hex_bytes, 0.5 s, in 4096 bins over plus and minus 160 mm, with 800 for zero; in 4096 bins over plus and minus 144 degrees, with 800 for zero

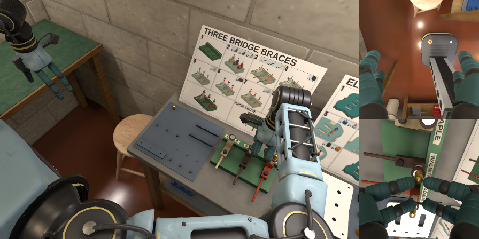R 263 609 338, -1 100 0, 38 1 93, 9, tips 19 -12 109, 19 13 109, -19 12 109, -19 -12 109. L -392 506 500, 0 100 0, 86 0 -52, 112, tips 19 66 131, 19 -66 131, -19 -66 131, -19 66 131. Base. Camera 1553, 2 81 59, 100 -2 0

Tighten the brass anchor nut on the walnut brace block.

87B8D87FB80A7FB4AFEAF800800800800800800800800800800800800800800800800800800000800800800800800800800800800800800800800800800
